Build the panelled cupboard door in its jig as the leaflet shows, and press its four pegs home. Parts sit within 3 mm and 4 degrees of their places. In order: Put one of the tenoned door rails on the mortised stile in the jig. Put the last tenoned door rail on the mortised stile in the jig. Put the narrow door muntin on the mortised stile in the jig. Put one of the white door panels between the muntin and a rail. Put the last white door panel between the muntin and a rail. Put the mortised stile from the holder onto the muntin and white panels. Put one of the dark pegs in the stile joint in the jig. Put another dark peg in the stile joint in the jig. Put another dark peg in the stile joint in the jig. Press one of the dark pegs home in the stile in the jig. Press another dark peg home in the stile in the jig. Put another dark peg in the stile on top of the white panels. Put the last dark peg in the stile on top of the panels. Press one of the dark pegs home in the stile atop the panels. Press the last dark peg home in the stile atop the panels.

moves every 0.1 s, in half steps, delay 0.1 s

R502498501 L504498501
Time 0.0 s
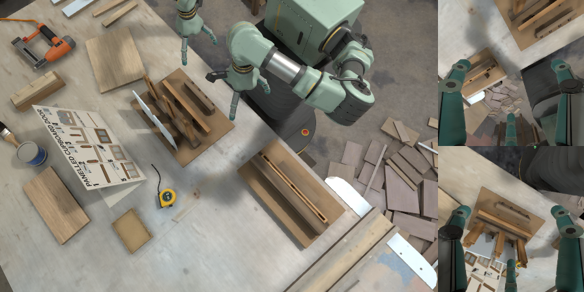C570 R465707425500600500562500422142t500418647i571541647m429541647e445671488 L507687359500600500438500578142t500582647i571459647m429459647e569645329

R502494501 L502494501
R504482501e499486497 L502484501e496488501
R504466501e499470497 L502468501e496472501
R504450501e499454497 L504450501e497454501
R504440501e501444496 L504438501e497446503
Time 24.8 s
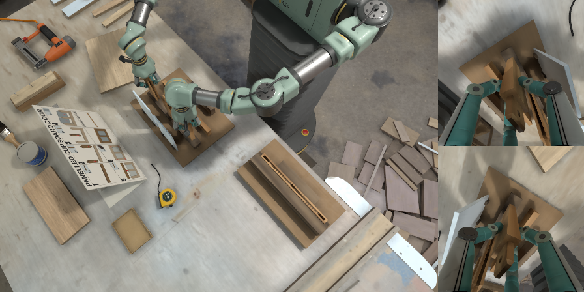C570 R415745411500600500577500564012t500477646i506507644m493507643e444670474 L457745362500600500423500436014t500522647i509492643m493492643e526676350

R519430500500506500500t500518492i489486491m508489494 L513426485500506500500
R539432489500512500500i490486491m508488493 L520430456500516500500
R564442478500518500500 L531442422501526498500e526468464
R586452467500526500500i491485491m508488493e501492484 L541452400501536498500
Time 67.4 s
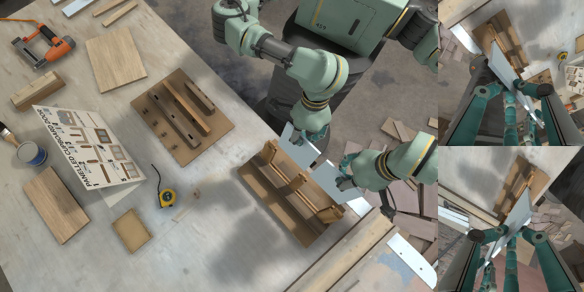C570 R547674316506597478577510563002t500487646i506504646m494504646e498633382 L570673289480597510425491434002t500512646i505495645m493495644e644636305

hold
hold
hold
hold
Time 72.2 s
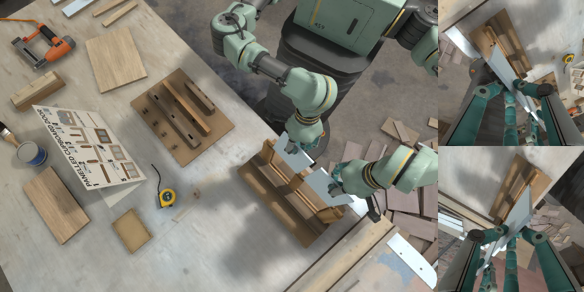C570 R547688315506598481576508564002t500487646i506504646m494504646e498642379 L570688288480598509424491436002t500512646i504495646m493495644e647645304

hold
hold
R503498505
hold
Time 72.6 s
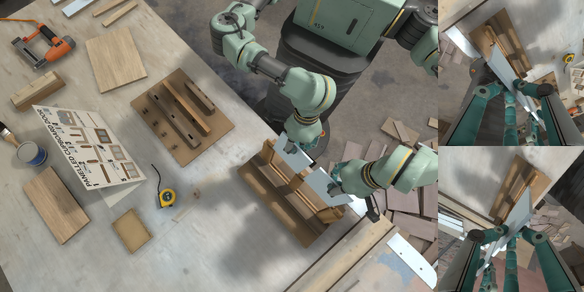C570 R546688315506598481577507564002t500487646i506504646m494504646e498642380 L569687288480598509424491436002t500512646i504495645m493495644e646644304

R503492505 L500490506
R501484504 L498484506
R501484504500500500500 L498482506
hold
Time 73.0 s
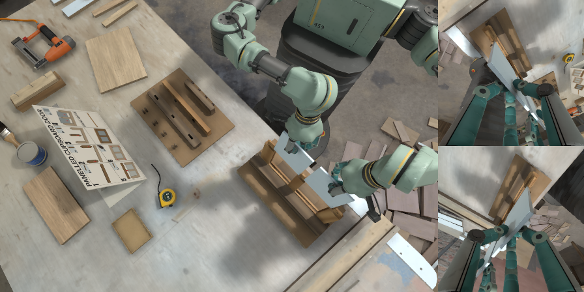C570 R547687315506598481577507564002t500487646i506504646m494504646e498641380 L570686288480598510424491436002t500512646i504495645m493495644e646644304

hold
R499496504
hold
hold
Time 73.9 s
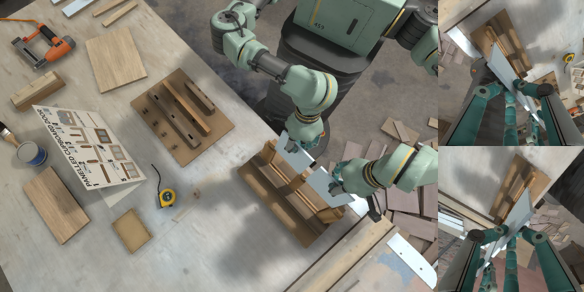C570 R547686315507598481577507564002t500487646i506504646m494504646e498641380 L569685288481598509423491437002t500512646i504495645m493495644e646643304

hold
hold
R501498503
R501498503
hold
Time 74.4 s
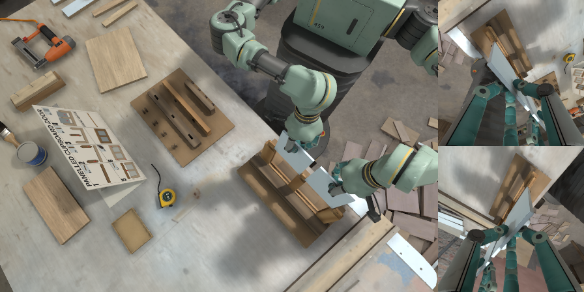C570 R547686315507598481577507564002t500487646i506504646m494504646e498641380 L569686288482598509423491437002t500512646i504495645m493495644e646643304

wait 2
R501502503 L501500504
R501506503 L501504504
R501508503 L501508504
R499508504 L499508502
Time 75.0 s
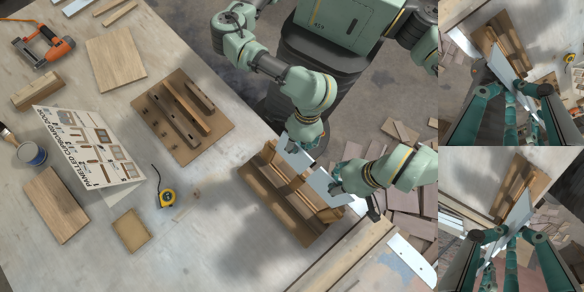C570 R547687314507598481577507564002t500487646i506504646m494504646e498641380 L569686288482598509423492437002t500512646i504495645m493495644e646643304

R499508504 L499506502
R498508506 L499506504
hold
hold
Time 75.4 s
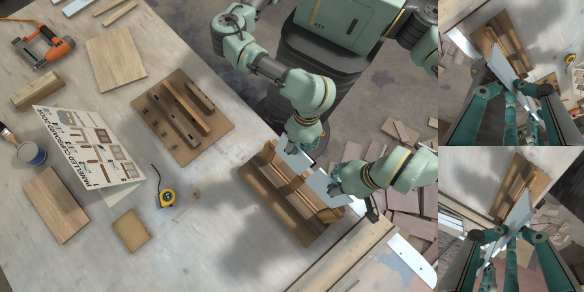C570 R547689314507598481577507564002t500487646i506504646m494504646e498643379 L569688287482598509423492437002t500512646i504495645m493495644e646644304

R501498504
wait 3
R501516504 L499518504
R500536506 L499540504
R499562504 L501566503
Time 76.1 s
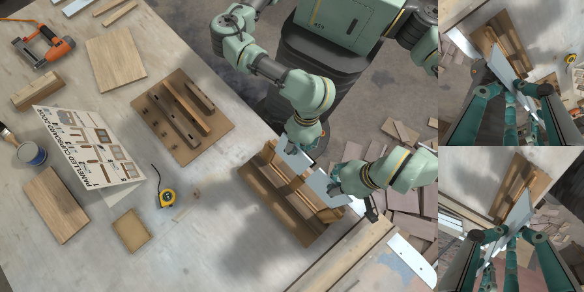C570 R547690314507598481577507564002t500487646i506504646m494504646e498643379 L569689288481598509423491437002t500512646i504495645m493495644e646645304

R496574501 L500576500
R494584500 L502584501
R495588503 L501588503
R494588504 L501588504
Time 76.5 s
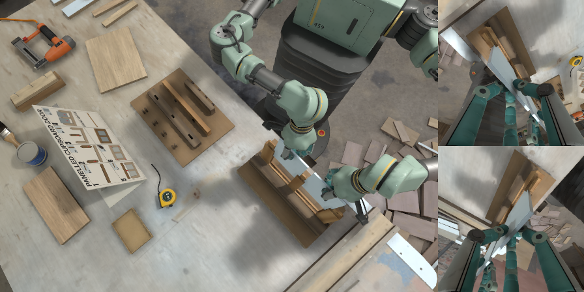C570 R547703314507598481577507564002t500487646i506504646m494504646e497652379 L569703287482598509423492437002t500512646i504495645m493495644e647653303

R496584507498500499500 L501584504
R496572505 L501572504
R498556506 L501558504
R499534504 L501534504
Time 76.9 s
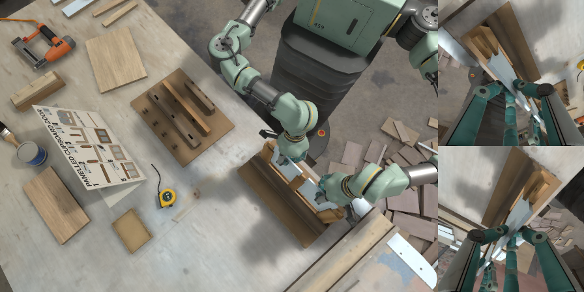C570 R546718314508598480576507564002t500487646i506504646m494504646e495663380 L570718287482598509423492437002t500512646i504495645m493495644e648661303

hold
hold
hold
hold
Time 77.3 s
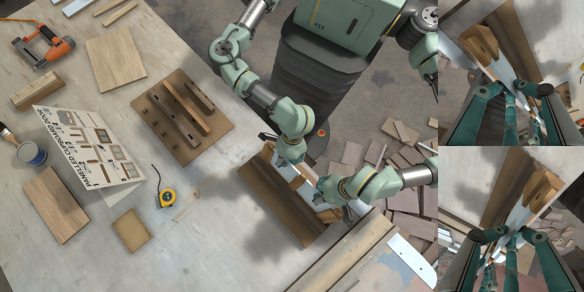C570 R546723315508598480577507564002t500487646i506504646m494504646e495666380 L570723287481598509423491437002t500512646i504495645m493495644e648664303

R499502502 L499502504
R501506503 L499506504
R501510503 L501510504
R503512503 L501510504
R501512503 L501508504
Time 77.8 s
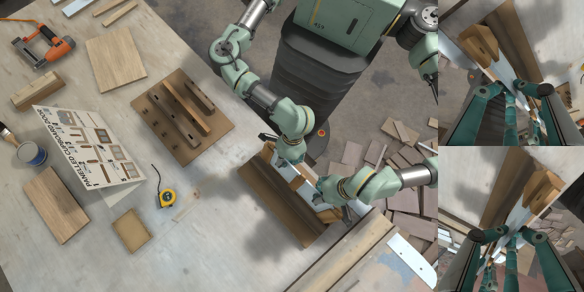C570 R546724314508598480577507564002t500487646i506504646m494504646e496667380 L570724287482598509423491437002t500512646i504495645m493495644e648664303

R501512504 L498508506
hold
R501502504 L499502504
hold
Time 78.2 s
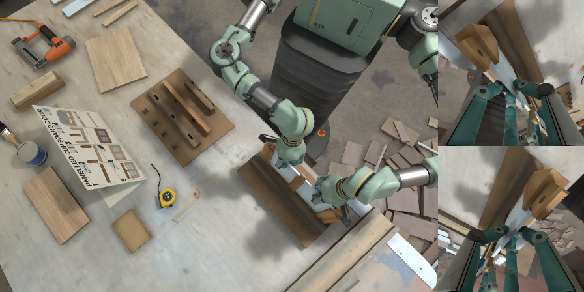C570 R547727314508598480576507564002t500487646i505504646m494504646e496668380 L569726288481598509423491437002t500512646i504495645m493495644e648665303

hold
L499498502
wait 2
R499500504
hold
Rt500506497i494496496m507496496 Lt500494497i495504496m505503497
R501500504t500501500i499500500m501500500 Lt500499500i499500500m501500500
R501498504t500498500i501501500m499501500 Lt500502500i501499500m499499500
Rt500497500i502501500m498501500 Lt500503500i502499500m498499500
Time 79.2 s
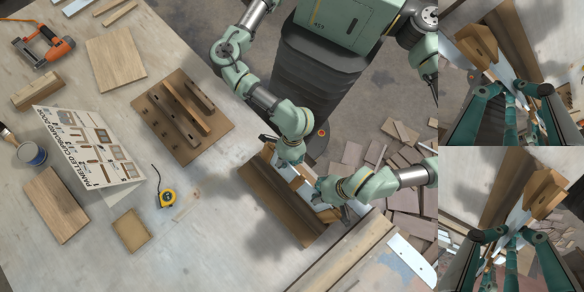C570 R547727314508598480577507564003t500487647i506505646m494504646e496668380 L569726288482598509423491437003t500512646i504495645m493495644e648665303

Rt500496499i503501499m497501499 Lt500504500i503499500m497499500
R501498504t500492500i509504500m491505500 Lt500508500i510495500m492496500
Rt500492500i511506500m488506500 Li512495501m491496501
Rt500496500i510505500 Li511496501
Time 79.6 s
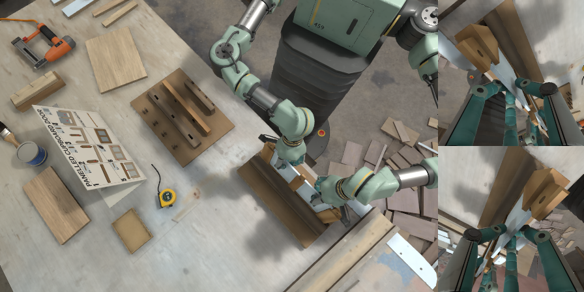C570 R547727314508598480577507564012t500481646i510507646m490506646e496668380 L569726287482598509423492437012t500518647i508492646m489493645e648665303

Rt500499500i506503500 Lm495498502
hold
Li502500500m498499501
R499496504 L499496504
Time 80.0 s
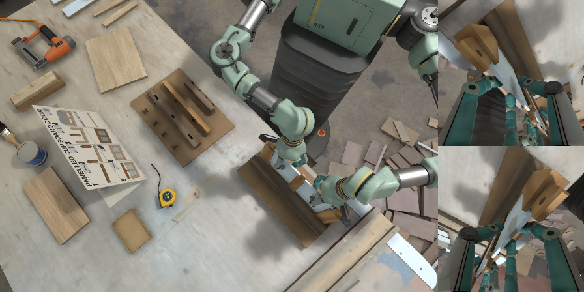C570 R547727315508598480577507564030t500477647i519512646m480512646e496668380 L569726288482598509423491437029t500523646i519489647m481489647e648665303

R499486504 L499486504
R499468502 L499470504
R499440502 L499446504498500499500
R499414504 L497424503
R490400511 L497408503495500490500
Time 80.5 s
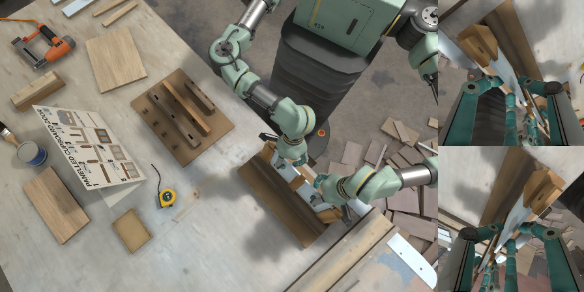C570 R547722314508598480577507564030t500477647i519512646m480512646e496665380 L569722288482598509423491437029t500523646i520489646m480489647e648663303

R477398524501500503500 L498400508490500478500
R454418544t500499500i501500500m499500500 L497408510486500470500
R429448563503500505500 L497424510488500473500
R410480578503500505500t500498500i502501500m498501500 L498450506490500480500
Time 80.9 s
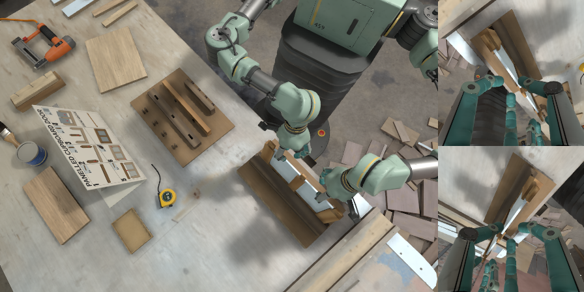C570 R543705318506598480576508564030t500477647i520512646m480512646e492653382 L569706288491600504422496437029t500523646i520489646m480489647e642651303

R402498582503500505500t500499500 L499472504
R403508584503500505500t500498500i502501500
R403514584504500506500t500499500m499501500
R405522585504500508500t500498500i502501500m499501500
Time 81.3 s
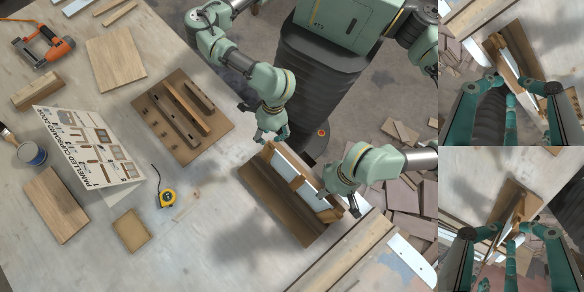C570 R526704332504598481576509564034t500475647i521512646m478512646e478651395 L569699288500600499422500437029t500523646i520489646m480489647e638645303

R406530583504502508500t500499500m499501500
R410542583t500499500m498501500
R413554581503502505500
R415564580503500505500t500499500i501501500
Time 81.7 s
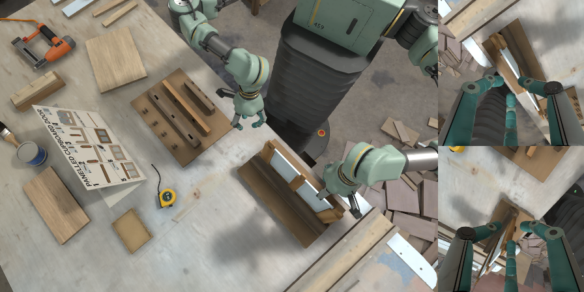C570 R510709346499599483576511564037t500473647i523513646m477513646e466653411 L569700288500600500422500437029t500523646i520489646m480489647e638645303

R417568576504500506500
R417568574504500506500t500498500i501501500m499501500
R418566572503500505500
R417566574502500507500i501501500m499501500
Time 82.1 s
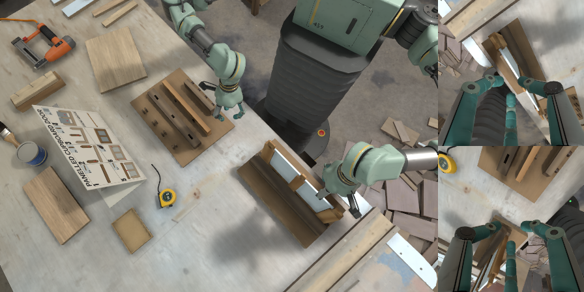C570 R494721360497599485576512564040t500472647i524514646m476514646e459659428 L569700288500600500422500437029t500523646i520489646m480489647e638645303

R417566576t500499500
R414568577503502505500t500499500i502501500m499501500
R413570575503502505500
R415572576502502507500t500499500m498501500
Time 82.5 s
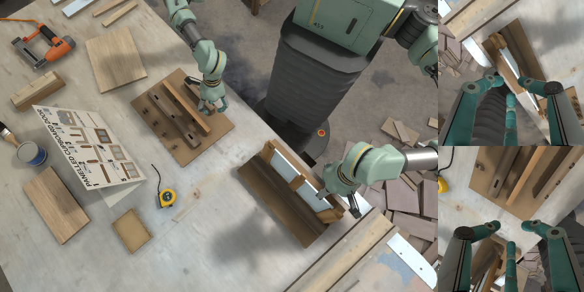C570 R479734373494599486576514564042t500471647i525515646m475515646e455665446 L569700288500600500422500437029t500523646i520489646m480489647e638645303

R417568574502500507500t500499500m499500500
R415566574502500507500t500498500i501500500m498500500
R414564571503500505500m499500500
R419564569503502505500i501501500
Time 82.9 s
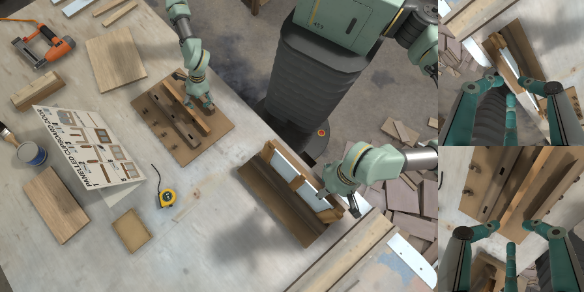C570 R464747387490599488576515564045t500469647i526515646m474515647e455669461 L569700288500600500422500437029t500523646i520489646m480489647e638645303

R429558563503502505500
R449552549501500504500
R472546529
R492536512499500502500
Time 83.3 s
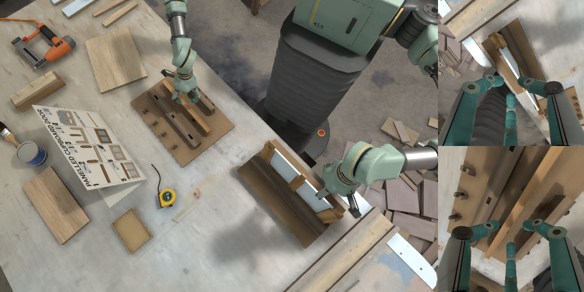C570 R451757397488599490576516563047t500468647i527516646m473515647e456672470 L569699288500600499422500437029t500523646i520489646m480489647e638645303

hold
hold
hold
hold
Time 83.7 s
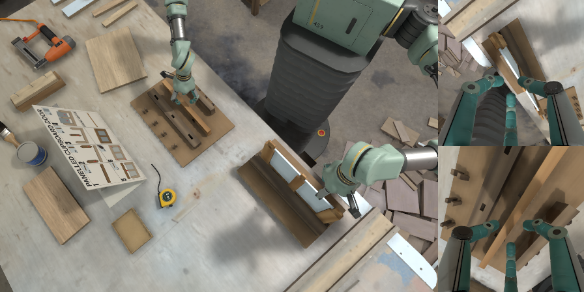C570 R449763400487599489576517563047t500468647i527516646m473515647e457674470 L569700288500600500422500437029t500523646i520489646m480489647e638645303

R502498501
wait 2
L504500499
hold
L506500500
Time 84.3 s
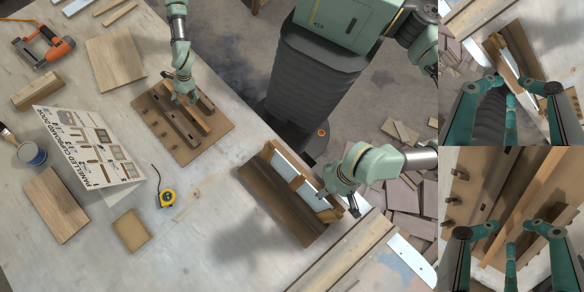C570 R449763400487599489576517563047t500468647i527516646m473515647e457674470 L569700288500600499422500437029t500523646i520489646m480489647e638645303

hold
hold
hold
R501506503
R499518502
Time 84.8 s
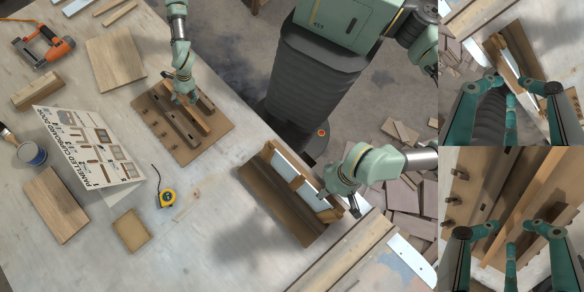C570 R449763400487599489575517563047t500468647i527516646m473515647e457674470 L569700288500600499422500437029t500523646i520489646m480489647e638645303

R501536503
R502546501
R504544499
R504536499
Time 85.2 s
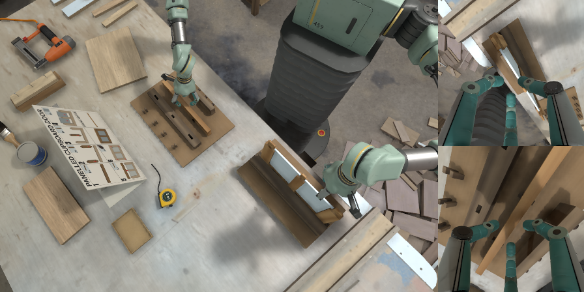C570 R448767400487599489576517563047t500468647i527516646m473515647e457677469 L569700288500600499422500437029t500523646i520489646m480489647e639645303

R504520499
hold
hold
hold
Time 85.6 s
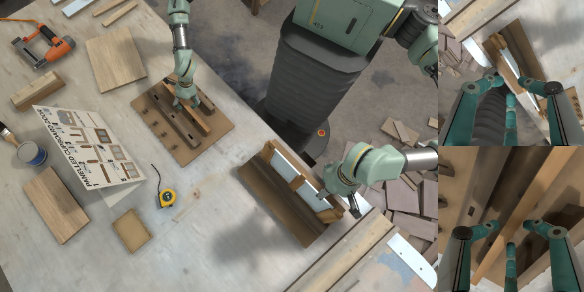C570 R449774399487599489575517563047t500468647i527516646m473515647e458680467 L569700288500600500422500437029t500523646i520489646m480489647e638645303

Rt500505500i496497500m504498500
hold
Rt500505500m504498500
Rt500505500i496498500m504498500
Rt500505500i496498500m504498500
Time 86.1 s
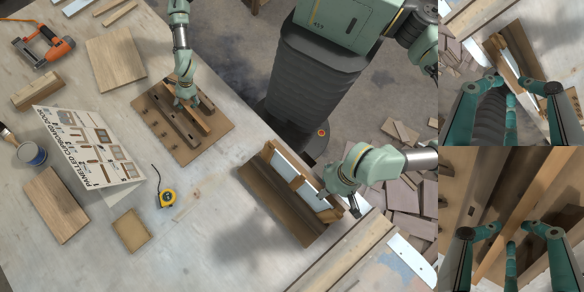C570 R449774399487599489575517563039t500473647i524514646m476514647e458680467 L569700288500600499422500437029t500523646i520489646m480489647e639645303

Rt500505500i496498500m504498500
Rt500500499i496498500m504497500
Rt500499500i496497500m504497500
Ri496497500m505497500
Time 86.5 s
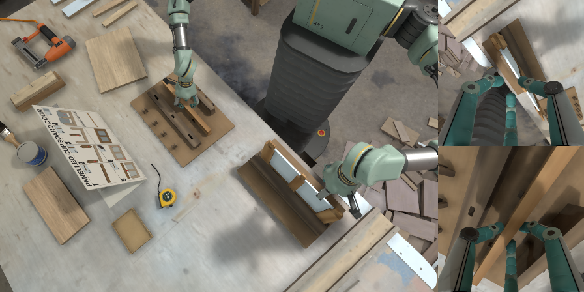C570 R449774399487599489575517563030t500477647i520512647m480512647e458680467 L569700288500600499422500437029t500523646i520489646m480489647e639645303

Ri496497500m505497500
Ri496497500m505497500
Ri495497500m505496500
Ri495497499m506496499
